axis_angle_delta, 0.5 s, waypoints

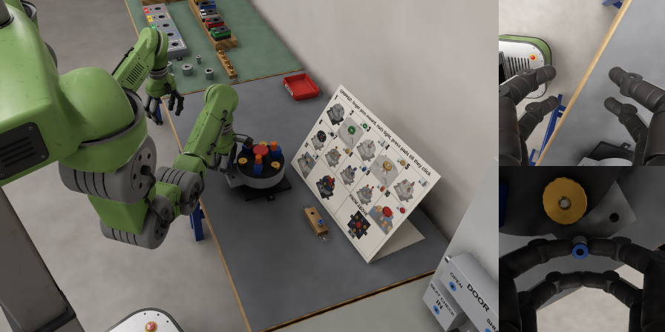R 488 71 65, 0 2 -100, -83 -56 -1, 9, tips 19 -14 130, 18 12 131, -18 6 129, -18 -6 130. L 460 335 124, 0 0 -100, 100 7 0, 52, tips 19 34 146, 18 -34 147, -18 -33 146, -18 34 147. Base. Camera -75 -721 1012, 46 55 -70, 76 -65 -1

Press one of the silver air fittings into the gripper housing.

right position: 0.0 0.0 -0.6; rotation: -0.39 0.39 -0.83 0.1; gripper: 0.0; thumb: 0.0 1.1 -0.6; index: 0.0 -1.6 -0.9; middle: 0.0 -1.3 -0.8; ring: 0.0 1.3 -0.9
left position: 0.0 -0.1 0.0; rotation: 0.09 0.43 -0.90 0.5; gripper: 5.2; thumb: 0.0 0.0 0.1; index: 0.0 0.0 0.0; middle: 0.0 0.0 0.0; ring: 0.0 0.0 0.0
base: 0.0 0.0 0.0
